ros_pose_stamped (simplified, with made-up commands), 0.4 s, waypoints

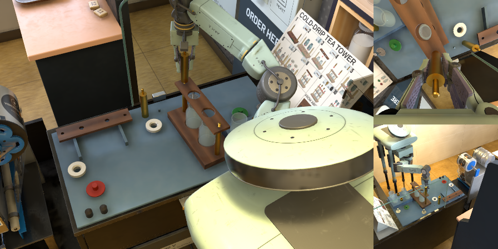R 760 -162 253, 1 0 -100, 55 84 0, 25. Base. Camera -127 382 1111, 57 -35 -74, -53 -85 0
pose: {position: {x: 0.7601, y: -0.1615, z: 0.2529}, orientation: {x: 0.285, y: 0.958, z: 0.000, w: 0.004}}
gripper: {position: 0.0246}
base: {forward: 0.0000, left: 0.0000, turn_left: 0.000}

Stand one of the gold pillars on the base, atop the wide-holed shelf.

pose: {position: {x: 0.7602, y: -0.1611, z: 0.2461}, orientation: {x: 0.285, y: 0.958, z: 0.000, w: 0.004}}
gripper: {position: 0.0150}
base: {forward: -0.0002, left: 0.0001, turn_left: 0.000}
